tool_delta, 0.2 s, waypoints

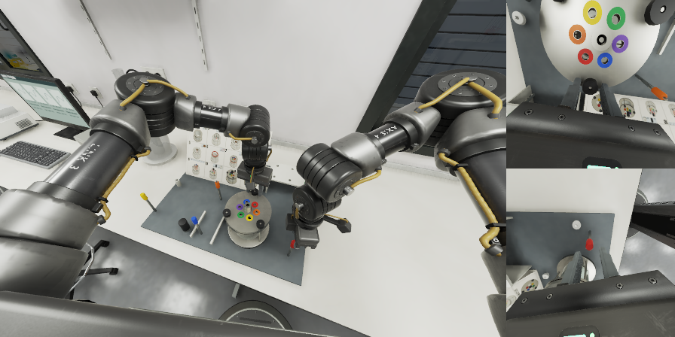R 131 504 202, 0 100 0, -7 0 -100, 32. L 5 515 384, 0 100 0, -93 0 37, 36. Base. Camera 687, 0 72 70, 100 0 0

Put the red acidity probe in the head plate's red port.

R500500500 L501499500500500495500 B500500500
